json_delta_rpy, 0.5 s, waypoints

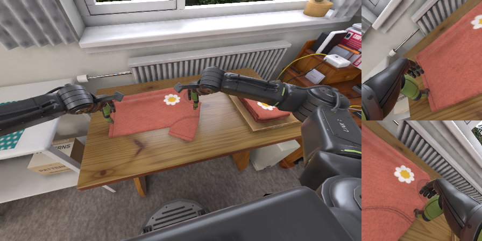R 533 -188 54, 2 0 -100, 100 -2 2, 46, tips 15 16 124, 21 77 125, 4 78 125, -13 78 121, -28 80 109. L 540 171 55, 2 0 -100, -100 1 -2, 46, tips 15 -16 124, 21 -77 125, 4 -77 125, -13 -78 122, -28 -80 109. Base. Head -14 52. Camera 96 -19 507, 60 -15 -78, -25 -97 0

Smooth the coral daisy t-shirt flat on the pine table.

{"right": {"position": {"x": -1.5, "y": -1.0, "z": -36.2}, "grip": 0.49, "thumb": {"thumb_x": -0.1, "thumb_y": -0.5, "thumb_z": 0.1}, "index": {"index_x": 0.0, "index_y": -0.1, "index_z": 0.0}, "middle": {"middle_x": 0.3, "middle_y": 0.5, "middle_z": -0.4}, "ring": {"ring_x": -0.3, "ring_y": -0.6, "ring_z": 0.7}, "little": {"little_x": 0.1, "little_y": 0.1, "little_z": 0.0}}, "left": {"position": {"x": -6.8, "y": -0.4, "z": -35.7}, "thumb": {"thumb_x": 0.1, "thumb_y": 0.2, "thumb_z": 0.1}, "index": {"index_x": 0.0, "index_y": -0.5, "index_z": 0.1}, "ring": {"ring_x": 0.2, "ring_y": -0.5, "ring_z": -0.6}, "little": {"little_x": 0.1, "little_y": -0.1, "little_z": 0.0}}, "base": {"forward": -0.1, "left": 0.1, "turn_left": 0.0}}
